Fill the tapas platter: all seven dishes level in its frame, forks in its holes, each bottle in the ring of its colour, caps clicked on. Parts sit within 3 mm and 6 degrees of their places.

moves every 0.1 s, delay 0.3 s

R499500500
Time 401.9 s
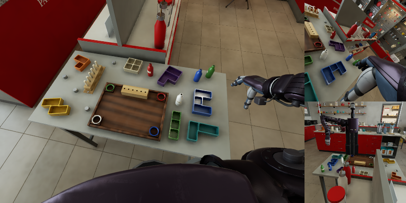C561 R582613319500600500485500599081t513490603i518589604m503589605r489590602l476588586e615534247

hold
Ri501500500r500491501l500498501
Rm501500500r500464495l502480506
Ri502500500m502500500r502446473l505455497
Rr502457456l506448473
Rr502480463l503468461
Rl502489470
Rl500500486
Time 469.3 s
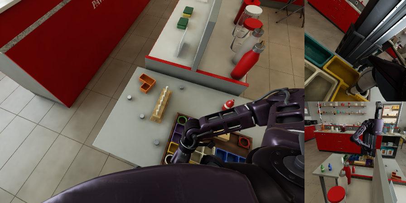C561 R532666265505600502457504410045t510511607i523568606m501569606r492534556l482533550e591585291

Rt500509500i500496500m500496500
Rt500499500i500501500m500501500
Rt500497500i500503500m500503500
Rt500497500i500505500m499505500
Rt502489498i500520498m501517499
Rt502486497i498517498m503515499
R499500500t502487497i498510498m503509499
Rt501493499i498501500m503502500
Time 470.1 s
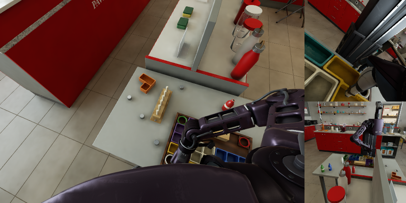C561 R532666265505600502457504410052t510507607i523571606m501572606r492534556l482533550e591585292

Rt501498500
hold
Ri499499500
hold
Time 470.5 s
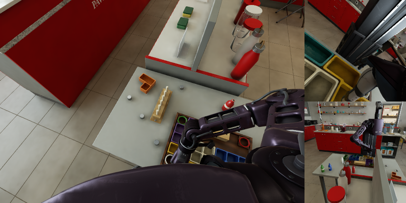C561 R532666265505600502457504410081t512492604i521587605m505586605r492534556l482533550e591585292

hold
R499493500
R499485500
R499474500
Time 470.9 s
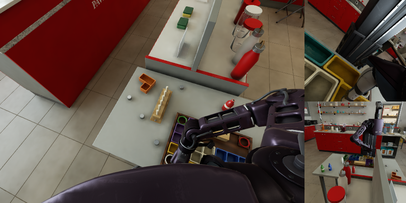C561 R532666265505600502457504410080t512493604i520586605m505586605r492534556l482533550e591585292

R500467499
R500469499e509483501
R499477499
R498488500
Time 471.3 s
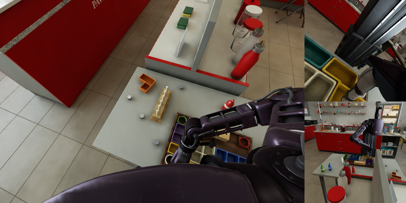C561 R532661265505600502457504410080t512493604i520586605m505586605r492534556l482533550e593583291

hold
R499499500
hold
hold
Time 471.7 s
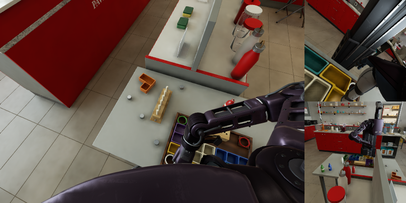C561 R532651265505600502457504410080t512493604i520586605m505586605r492534556l482533550e595577292

hold
R496500500499502500500
R491500500497505501500
R484500501494508503500e494501505
R477499502491512504500e491501509
R470498505490516505500e488502511
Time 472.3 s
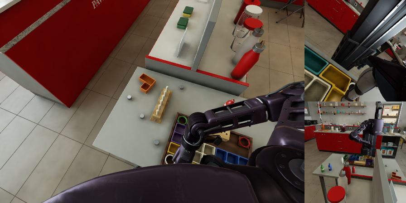C561 R531651265505600501456503410080t512493604i520586605m505586605r492534556l482533550e595578292

R463497510488520505500e486503513
R456496516487525506500e484503514
R450495524486529506500e481503516
R445495533486534505500e478502518
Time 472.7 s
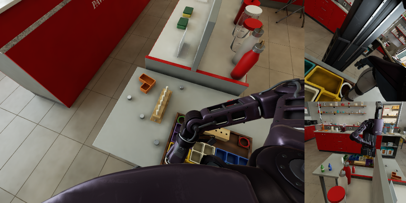C561 R522651266499599489441490420080t512493604i520586605m505586605r492534556l482533550e591579296

R442496545486538504500e475501519
R441497556487542503500e473501519
R442499569488547502500e471501518
R447501579490549501500e470498518
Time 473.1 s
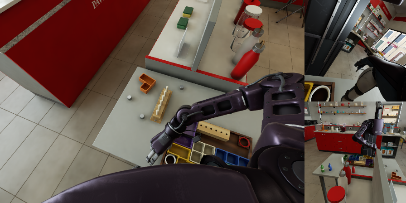C561 R502649275485595474417474452080t512493604i520586605m505586605r492534556l482533550e582579303

R454503588491552499500
R465505594492554496500
R475506597493556494500e465494516
R487506594495555492500e463493515
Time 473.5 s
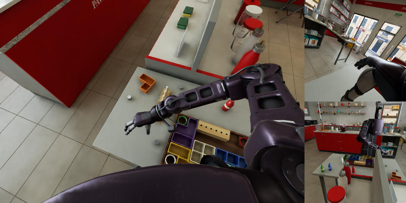C561 R481648302466590474406469513080t512493604i520586605m505586605r492534556l482533550e570579310

R499506586495554490500
R510504576496552489500
R517502566496551488500
R522499553496548488500
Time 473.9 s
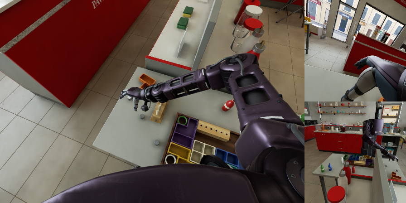C561 R472651339461592491436480574080t512493604i520586605m505586605r492534556l482533550e556576316

R523497538495544488500e468491505
R523494526494541488500e468489504
R521492515494537489500e470489503
R518491507494532490500e474491501
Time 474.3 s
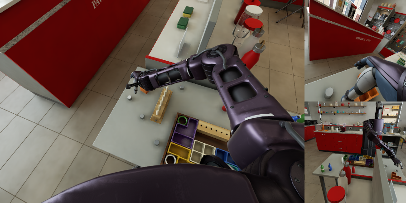C561 R480652364475597506493492599080t512493604i520586605m505586605r492534556l482533550e543573319

R515491500494527491500e477492501
R511491497494522492500e480493500
R508491495495517494500e486494500
R505493495496513495500e488496499
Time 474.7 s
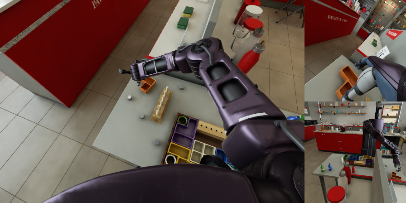C561 R488649370491599506539498592080t512493604i520586605m505586605r492534556l482533550e533569320

R503495495497508497500
hold
R500498498500501499500
hold
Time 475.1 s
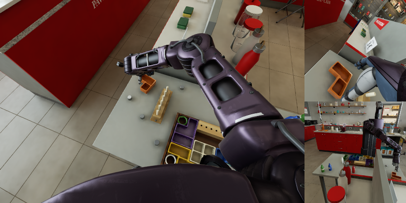C561 R491647368498600501556500583080t512493604i520586605m505586605r492534556l482533550e530567320

hold
R499505499
R499513499
R499527499
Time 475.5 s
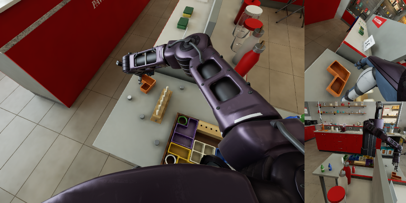C561 R492646368500600500559500581080t512493604i520586605m505586605r492534556l482533550e529567320

R499537499
R499534498
R499523498
R500510498
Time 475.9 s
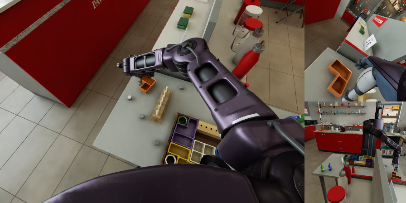C561 R492653368500600500559500581080t512493604i520586605m505586605r492534556l482533550e525574317

R500504499
hold
hold
hold
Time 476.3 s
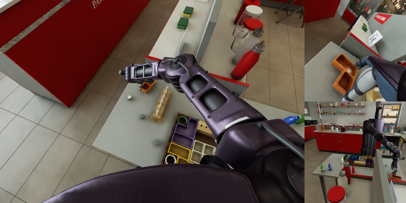C561 R492661368500600500559500581080t512493604i520586605m505586605r492534556l482533550e523579315

hold
R499503498t500505500i500494500m500496500
R499507499
R498514499t500504500i500495500m500496500
R498518499t500499500i500499500m500500499e491520488
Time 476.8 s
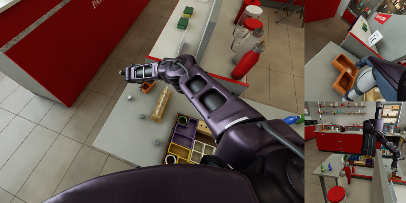C561 R492662368500600500559500581080t512494604i520586605m505586605r492534556l482533550e523579315

R498517498t500509501i500494501m500495500r500500499l500500499e492520487
R499513498t500502500i500499500m500497500r499500500e493516490
R500506499t500510501i500495501m500495501r500500499
Rt500497499i500502500m500499500r500500501
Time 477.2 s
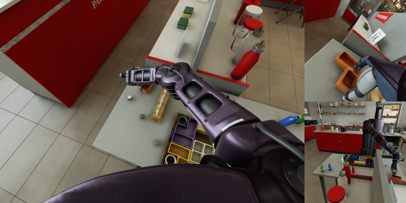C561 R491668368500600500559500581069t513499605i520579605m505582605r492534555l482533550e520586311

Rm500501500
Ri500503499
Rm500501500
Rt502512500i498488500m498486500
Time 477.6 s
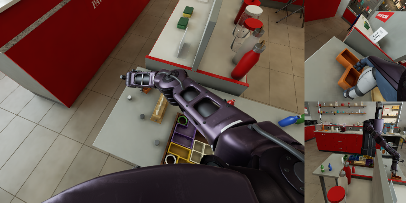C561 R491670368500600500559500581062t513503605i520577606m505578606r492534555l482533550e519588309

Rt503526500i499486501m498488501
Rt503530499i500483499m498484498
Rt503528498i500483498m499484497
Rt503532494i501483498m499484496
